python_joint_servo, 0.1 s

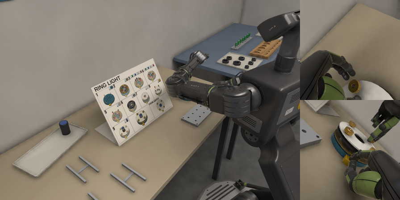R joints 53 57 -81 132 15 -47 58, 412 -95 842, 26 19 -95, 77 55 32, 0, tips 33 78 94, 29 110 121, 5 40 64, -10 38 59, -22 38 55. L joints 77 9 -78 78 39 -88 75, 586 -11 905, 0 0 -100, -99 -17 0, 37, tips 15 -21 124, 24 -73 125, 7 -73 125, -10 -40 66, -21 -40 59. Torso joints 378. Base. Camera -379 850 1614, 71 -44 -55, -54 -84 -2
right.servo_j([0.921, 1.001, -1.421, 2.299, 0.266, -0.815, 1.017])
right.gripper.move(0.000)
right.move_thumb(0.033, 0.078, 0.094)
right.move_index(0.029, 0.110, 0.121)
right.move_middle(0.005, 0.040, 0.064)
right.move_ring(-0.010, 0.038, 0.059)
right.move_little(-0.022, 0.038, 0.055)
left.servo_j([1.343, 0.153, -1.354, 1.369, 0.683, -1.538, 1.318])
left.gripper.move(0.037)
left.move_thumb(0.015, -0.021, 0.124)
left.move_index(0.024, -0.073, 0.125)
left.move_middle(0.007, -0.073, 0.125)
left.move_ring(-0.010, -0.040, 0.066)
left.move_little(-0.021, -0.040, 0.059)
torso.move(0.378)
base.move(0.000, 0.000, 0.000)

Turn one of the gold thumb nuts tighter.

right.servo_j([0.927, 0.990, -1.432, 2.287, 0.287, -0.834, 1.005])
right.move_thumb(0.033, 0.078, 0.095)
right.move_index(0.027, 0.100, 0.125)
left.servo_j([1.342, 0.151, -1.355, 1.368, 0.681, -1.538, 1.319])
left.move_index(0.024, -0.072, 0.125)
